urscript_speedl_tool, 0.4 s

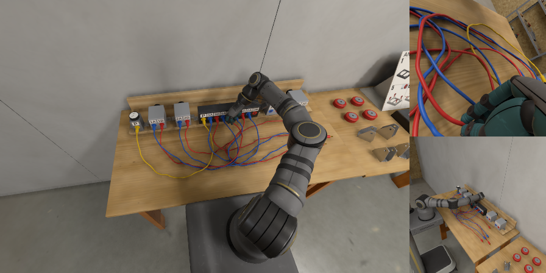R 129 648 546, -2 99 13, -84 5 -54, 0, tips 14 33 104, 21 44 106, 6 45 106. Base. Head -9 55. Camera 1553, 0 82 58, 100 0 0

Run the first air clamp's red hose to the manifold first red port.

speedl(in_tool([-0.011, -0.006, 0.002, 0.01, 0.00, 0.01]), a=5)
rq_move(255)
set_thumb([0.000, 0.000, 0.000])
set_index([-0.001, -0.004, 0.000])
set_middle([-0.001, -0.002, -0.002])
set_base([0.000, 0.000, 0.000])
set_head([0.00, 0.00])
